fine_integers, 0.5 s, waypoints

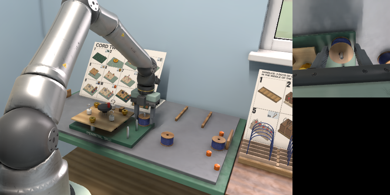R 618 28 53, 0 0 -100, 0 -100 0, 58. Base. Camera -250 -387 539, 84 40 -38, 44 -89 5
61840,2797,5290,31403,-17,-65,5785,0,0,0

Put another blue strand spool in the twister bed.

61184,1336,9261,31452,-21,-45,5794,34,-1,0
